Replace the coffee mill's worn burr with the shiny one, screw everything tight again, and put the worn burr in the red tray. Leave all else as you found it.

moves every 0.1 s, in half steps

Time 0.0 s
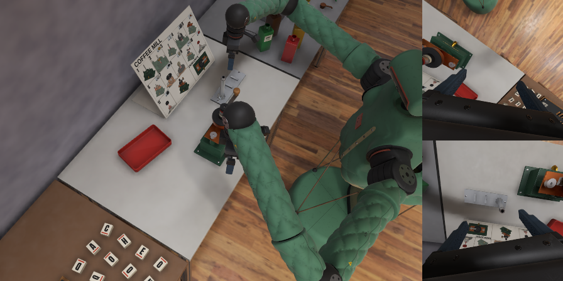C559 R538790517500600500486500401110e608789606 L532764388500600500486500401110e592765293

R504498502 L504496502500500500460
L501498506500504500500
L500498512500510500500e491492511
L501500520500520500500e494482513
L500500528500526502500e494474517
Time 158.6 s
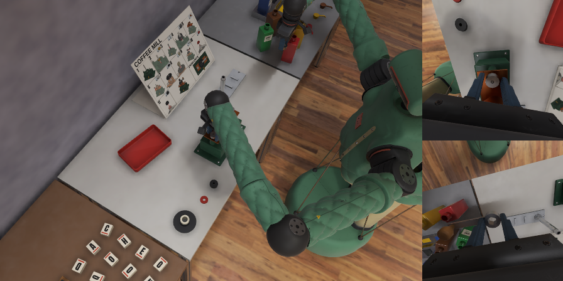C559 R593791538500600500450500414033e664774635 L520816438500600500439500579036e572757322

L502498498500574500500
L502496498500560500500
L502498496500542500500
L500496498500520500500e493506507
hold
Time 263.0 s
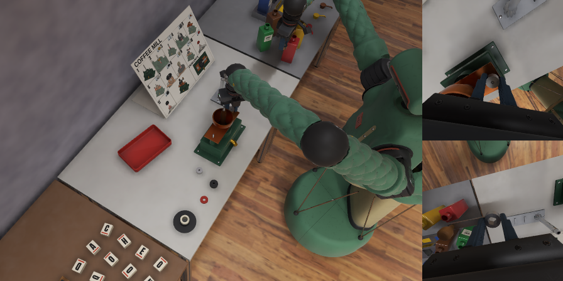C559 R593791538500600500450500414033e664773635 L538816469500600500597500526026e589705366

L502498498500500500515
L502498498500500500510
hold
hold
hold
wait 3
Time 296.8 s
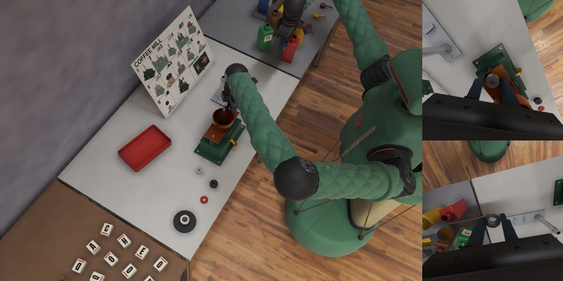C559 R593791538500600500450500414033e664773635 L538816469500600500526500403036e574728352

hold
L502498498
hold
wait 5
L502494498
L502490498
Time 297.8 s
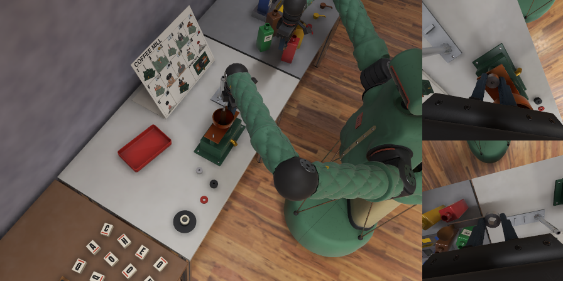C559 R593791538500600500450500414033e664773635 L538816469500600500526500403026e574728352

L502488498502492500500
L502488498502474500500e502490512
L502488498500454500500
L502488498500438500500
L502494498500424500500e513472526
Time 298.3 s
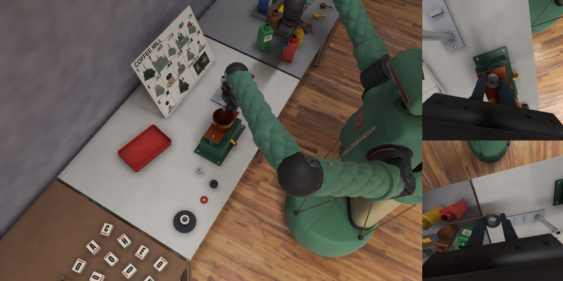C559 R594791538500600500450500414033e664773635 L538815469500600500553500415026e576724353

L500498498500416500500
L500498498500412502500e520462533
L502498496500410500500
L502496496502414500500e522464535
L500496498502420502500
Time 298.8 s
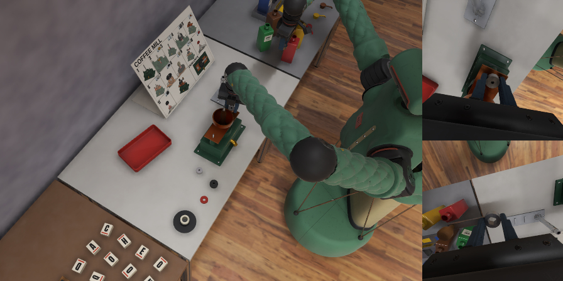C559 R593791538500600500450500414033e664773635 L538815469500600500596500472026e584712360

L502496498500428502500
L502498498500442500500
L501498496500460500500e507488527
L501496496500480500500
hold
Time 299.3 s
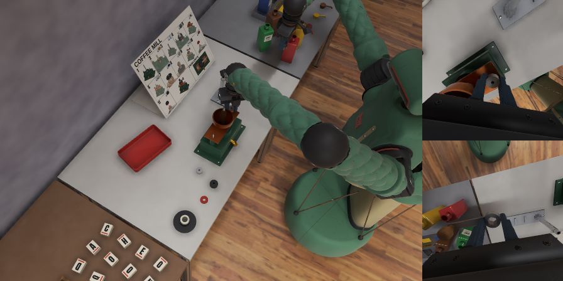C559 R593791538500600500450500414033e664774635 L538815469500600500597501526026e589706365

L502496498
hold
L502496498
L502492498
L502488498
L502482498
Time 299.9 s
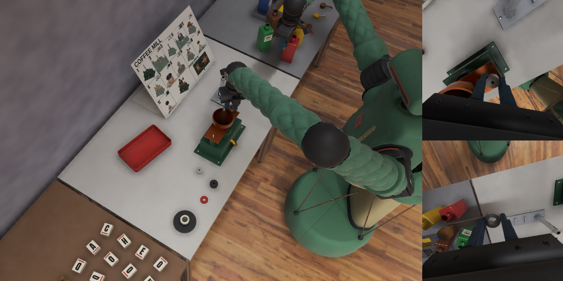C559 R593791538500600500450500414033e664774635 L538813469499600500597501526026e589705365

L502480498
L502482496
L502484496
L502486496
L502488498
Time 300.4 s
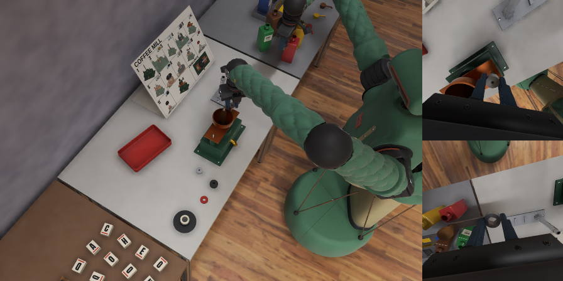C559 R593791538500600500450500414033e664774635 L538810469499600500597501526026e591704364

hold
hold
hold
L508498501500506500500
L513498506500514500500
L521498511500522500500
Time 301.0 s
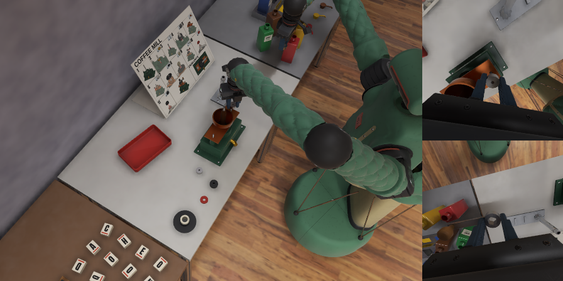C559 R593791538500600500450500414033e664774635 L539809470499600500598501521026e590705364

L524496515500528500500e483512510
L528496518500534500500
L530496520502536500500
L532496520502536500500e480516512
L532496520500536498500
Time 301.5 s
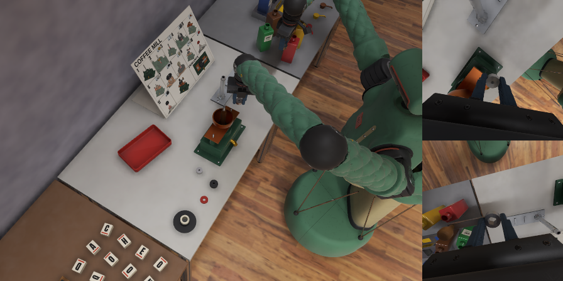C559 R593791538500600500450500414033e664773635 L546809475499600500600501491026e588707364

L532498520500536498500
L530500520500536500500
L528502518500536500500
L528506518500534500500e482518518
L528510518502536500500
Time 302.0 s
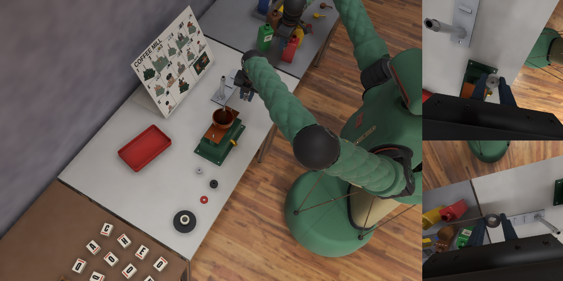C559 R593791538500600500450500414033e664773635 L553810480500600500592500461026e584710366

L526512515502536500500
L523522513500536500500
L521530513500536500500
L515536508500536500500e469532520
L513544506500536500500
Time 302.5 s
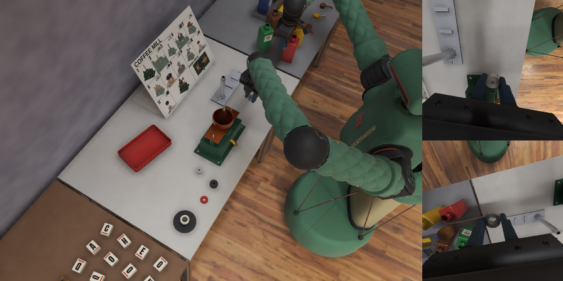C559 R593791538500600500450500414033e664773635 L559816485500600500574500433026e579716368

L510552503500536500500
L508560501500536500500
L506564501500536500500e461548519
L506562503502536500500
L508558503502534500500
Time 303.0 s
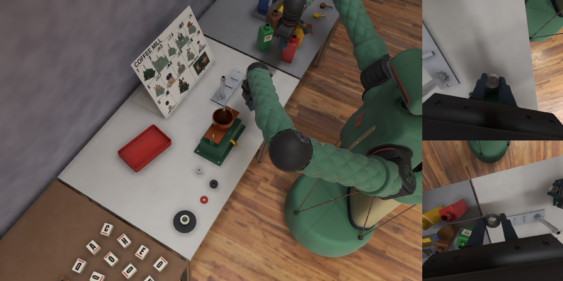C559 R593791538500600500450500414033e664773635 L561832486500600500547500412026e571726371

L506552501500530500500e471542519
L506542499500524500500
L506532499500518500500
L502516498
L502504498500504500500
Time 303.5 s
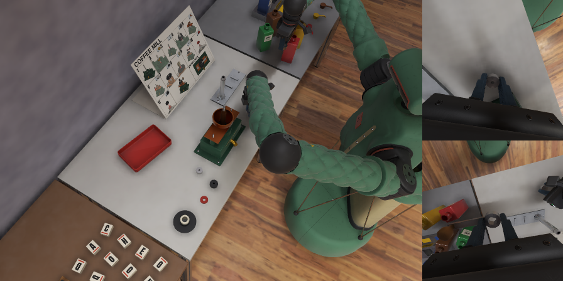C559 R593791538500600500450500414033e664773635 L562845487500600500526500403026e566733373

L502496498
hold
hold
L501500496
L501502496
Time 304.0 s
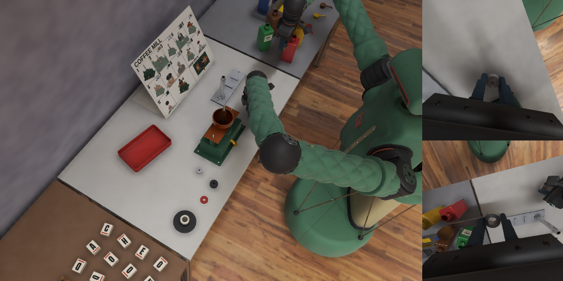C559 R593791538500600500450500414033e664773635 L562845487500600500525500403026e566733373

L502504498
L502506498
L502506498
L502506498
L500504498
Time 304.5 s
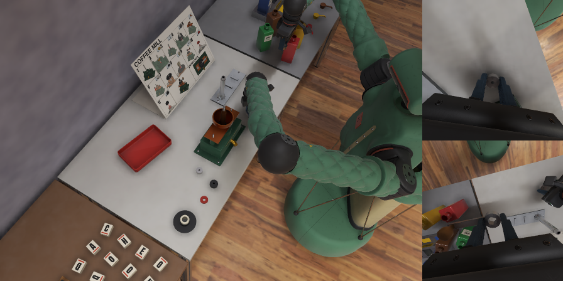C559 R593791538500600500450500414033e664773635 L562847487500600500525500403026e565734374

L500504498
hold
hold
hold
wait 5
L502496496500500502518
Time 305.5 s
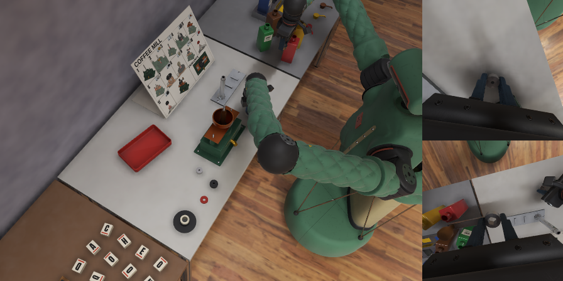C559 R593791538500600500450500414033e664773635 L562848487500600500525500403026e565735374

hold
L502498498
hold
hold
hold
L502488498
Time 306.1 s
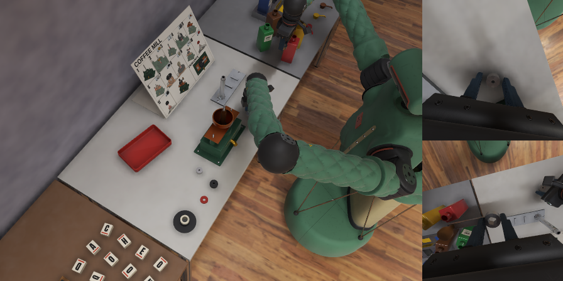C559 R593791538500600500450500414033e664773635 L562848487499600500525500403044e565734374

L502478498
L502468498e502494500
L502464498
L502460498
L502460498
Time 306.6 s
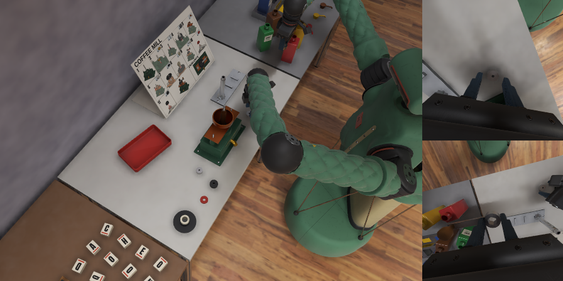C559 R593791538500600500450500414033e664773635 L562840487499600500525500403044e567731372

L500466498
L501476496e502498500
L501486496
hold
hold
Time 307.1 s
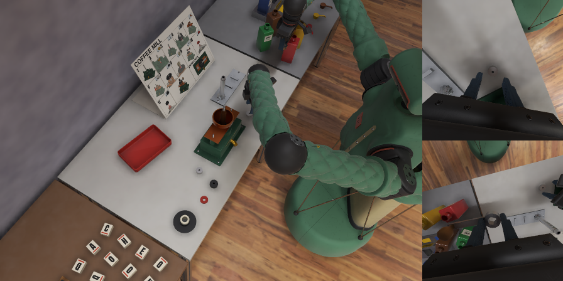C559 R593791538500600500450500414033e664773635 L562835487499600500525500403044e569729371

L502498498
L502494498500500500540
L502480498500504500540
L501462496502508500540
L499442496502512500540e505494489
L497426496500516500500
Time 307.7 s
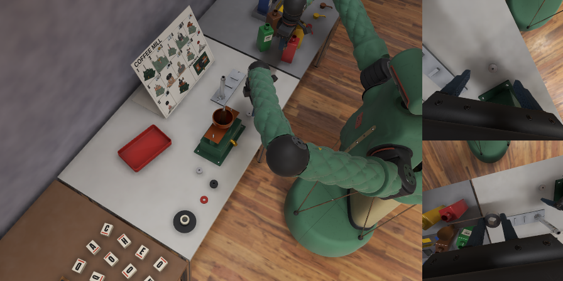C559 R593791538500600500450500414033e664773635 L562828486500600501520501402105e570727368

L497414496500518500500
L499410496500520500500e512488487
L499406494500520500500
L499404494500520500500e513486492
L497406496500520500500
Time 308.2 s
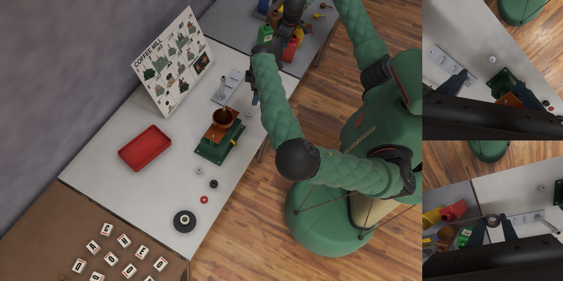C559 R593791538500600500450500414033e664773635 L561805486500600501502501400105e575722362

L495406495498522500500
L486414482498524500500e505496489
L472424466500526500500
L458450448500526500500
L446472437500526500500e491528459
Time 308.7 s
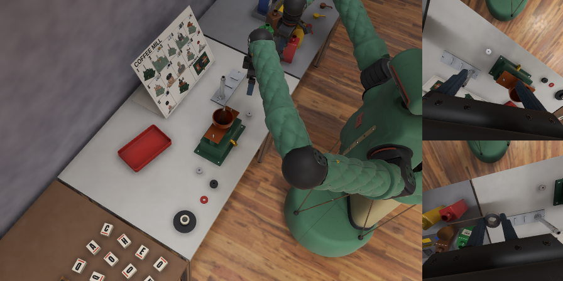C559 R593791538500600500450500414033e664773635 L554784479500600500479500402105e578721354

L440490434500524500500
L438496434500522500500
L438498432500522500500e489538460
L440500432500522500500
L446514437500522500500
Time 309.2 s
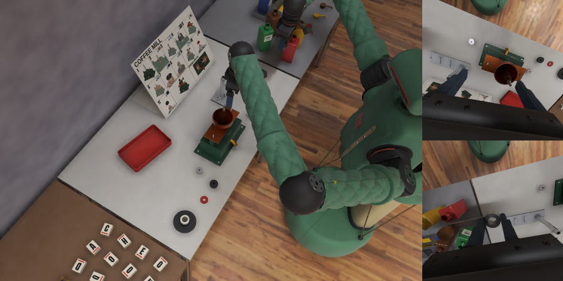C559 R593791538500600500450500414033e664774635 L537783462500600501459501409105e577730341

L451534441500520502500e485542472
L469554462498512502500
L486564482
L499558496500502500500e481528504
L502542498
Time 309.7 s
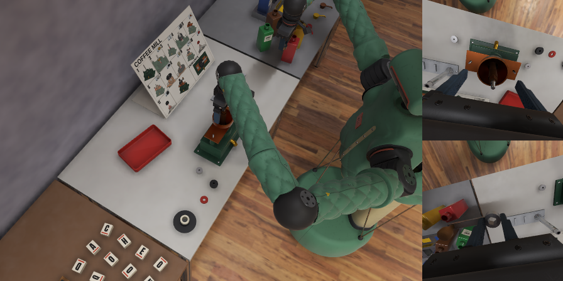C559 R593791538500600500450500414033e664774635 L530797454500600500450500414105e574739335

L502520496
hold
L502498496
hold
hold
hold
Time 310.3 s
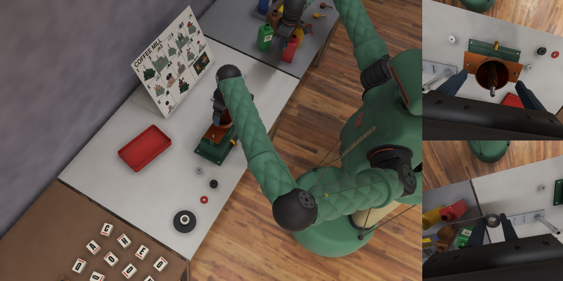C559 R593791538500600500450500414033e664774635 L530800454500600500449500414105e574740334

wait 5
L500500498500500500495
L500506498
L500512498
L500514498500500500505
L500516498
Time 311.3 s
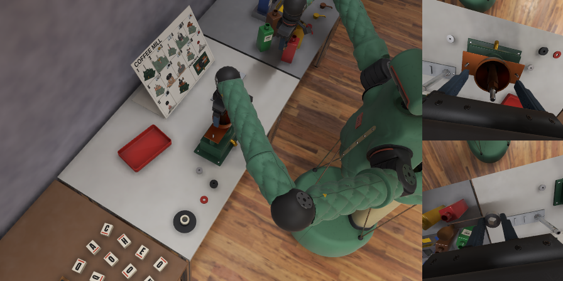C559 R593791538500600500450500414033e664774635 L529803454500600500449500414100e573741335

L502518498
L502518498
L500516498
L500512498
L500508498e493504509
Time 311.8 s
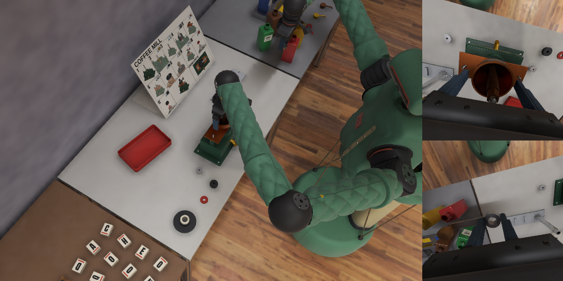C559 R593791538500600500450500414033e664774635 L529808454500600500449500414100e572743335

hold
L502498498
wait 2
L500498498500500500460
L502498498500500500460
L502498498500500500460
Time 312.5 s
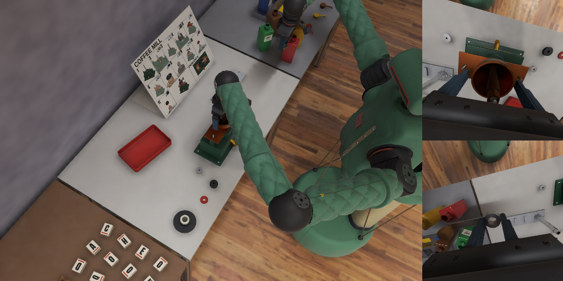C559 R593791538500600500450500414033e664773635 L529809454500600500449500414097e572743335

L502496496502500500460
L502496496502500500490
L502498496500500502490
L502498498500500500490
hold
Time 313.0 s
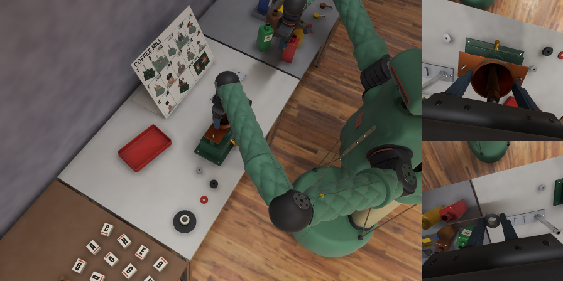C559 R593791538500600500450500414033e664773635 L529809454500600500449500414085e572743335

hold
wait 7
L502494498
L502492498
L502488498
L502482498
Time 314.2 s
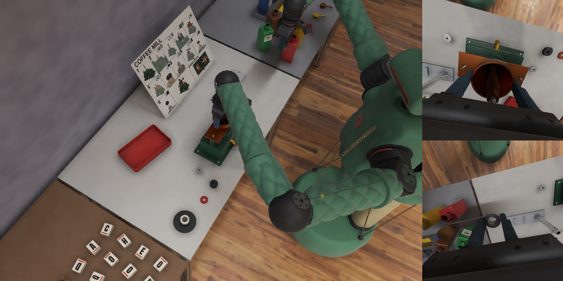C559 R593791538500600500450500414033e664773635 L529808454500600500449500414085e572743335

L502480498
L502480498
L502480498
L500480498
L502482496
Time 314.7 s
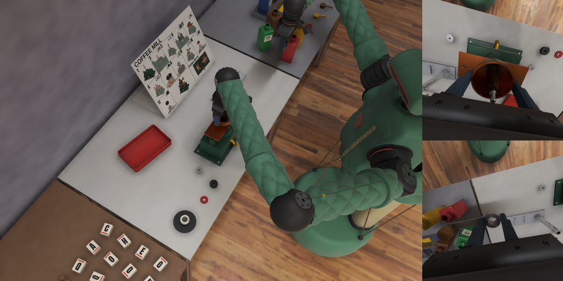C559 R593791538500600500450500414033e664773635 L529804454500600500449500414085e572742335

L502484496
L502486496
L502488498
hold
L502494498
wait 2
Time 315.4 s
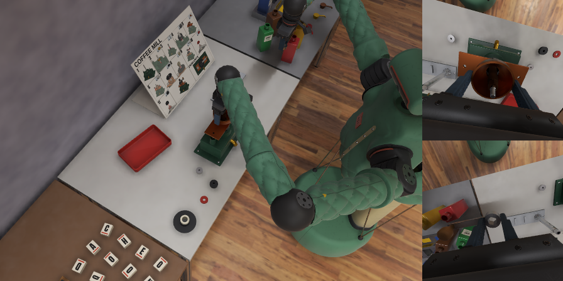C559 R593791538500600500450500414033e664773635 L529802454500600500449500414085e573741335

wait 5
L502488496
L502480496
L502470498e500490512
L502464500
L502458498
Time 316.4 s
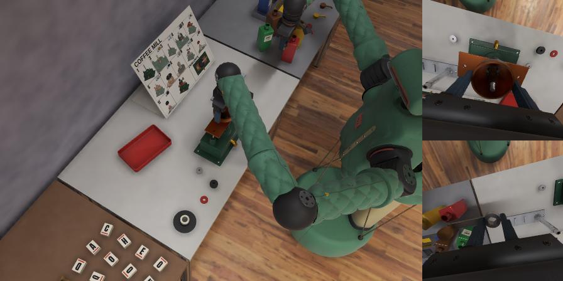C559 R593791538500600500450500414033e664774635 L529797454500600500449500414085e574738335

L501458496
L501458496
L502456498
L502454498e502484514
L502454496
